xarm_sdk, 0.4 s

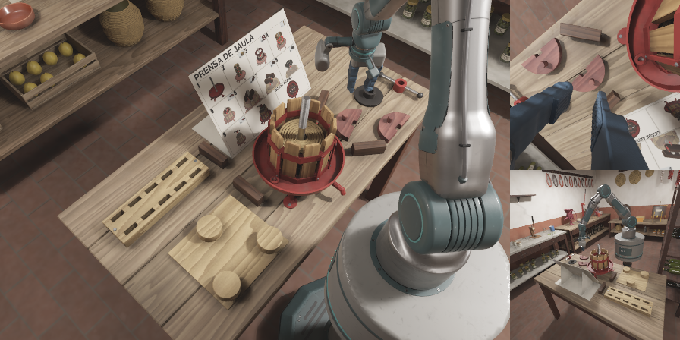R 394 -407 209, 2 -10 -100, 79 61 -4, 32. Base. Camera 98 430 1029, 35 -43 -83, -79 -62 -1
arm.set_servo_cartesian([394.0, -407.4, 209.0, -177.5, 5.0, 127.6])
arm.set_gripper_position(302)
base.move(0.0, 0.0, 0.0)

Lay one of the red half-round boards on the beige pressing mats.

arm.set_servo_cartesian([399.2, -418.1, 194.1, -177.0, 5.7, 109.8])
